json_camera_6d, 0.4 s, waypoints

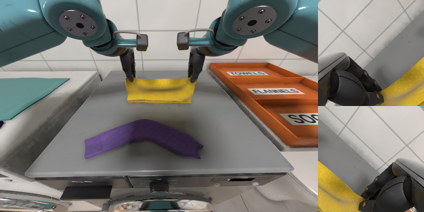R 109 -97 347, 0 61 79, 2 -79 61, 0, tips 15 35 125, 21 51 126, 5 49 126. L -94 -101 356, 0 61 79, -2 79 -61, 0, tips 17 -37 125, 22 -52 126, 8 -51 125. Base. Head 0 40. Camera 258, 0 -76 -65
{"right": {"position": [0.109, -0.097, 0.347], "rotation": [-1.000, -0.013, 0.014, 0.019, -0.790, 0.613], "gripper": 0.000, "thumb": [0.015, 0.035, 0.125], "index": [0.021, 0.051, 0.126], "middle": [0.005, 0.049, 0.126]}, "left": {"position": [-0.094, -0.101, 0.356], "rotation": [1.000, 0.012, -0.013, -0.017, 0.792, -0.611], "gripper": 0.000, "thumb": [0.017, -0.037, 0.125], "index": [0.022, -0.052, 0.126], "middle": [0.008, -0.051, 0.125]}, "base": [0.000, 0.000, 0.000], "head": [0.000, 0.701]}

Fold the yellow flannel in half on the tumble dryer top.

{"right": {"position": [0.108, -0.097, 0.374], "rotation": [-1.000, -0.013, 0.014, 0.019, -0.782, 0.623], "gripper": 0.000, "thumb": [0.019, 0.070, 0.107], "index": [0.019, 0.027, 0.113], "middle": [0.005, 0.035, 0.118]}, "left": {"position": [-0.094, -0.101, 0.382], "rotation": [1.000, 0.012, -0.012, -0.017, 0.792, -0.610], "gripper": 0.000, "thumb": [0.020, -0.073, 0.107], "index": [0.019, -0.027, 0.114], "middle": [0.005, -0.041, 0.119]}, "base": [0.001, 0.000, 0.000], "head": [0.002, 0.701]}
